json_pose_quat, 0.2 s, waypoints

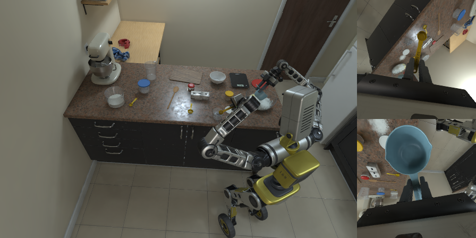R 460 -126 324, 2 57 -82, -100 4 0, 19. L 310 220 427, 64 -17 -75, 77 17 62, 13. Base. Camera -284 848 1213, 60 -30 -74, -41 -91 3
{"right": {"position": [0.460, -0.126, 0.324], "rotation": [0.216, -0.661, 0.688, 0.207], "gripper": 0.019}, "left": {"position": [0.310, 0.220, 0.427], "rotation": [0.316, 0.623, 0.697, 0.160], "gripper": 0.013}, "base": [0.000, 0.000, 0.000]}

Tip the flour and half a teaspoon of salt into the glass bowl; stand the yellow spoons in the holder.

{"right": {"position": [0.460, -0.127, 0.324], "rotation": [0.216, -0.662, 0.688, 0.207], "gripper": 0.000}, "left": {"position": [0.311, 0.220, 0.427], "rotation": [0.316, 0.623, 0.698, 0.160], "gripper": 0.000}, "base": [-0.015, -0.002, 0.130]}
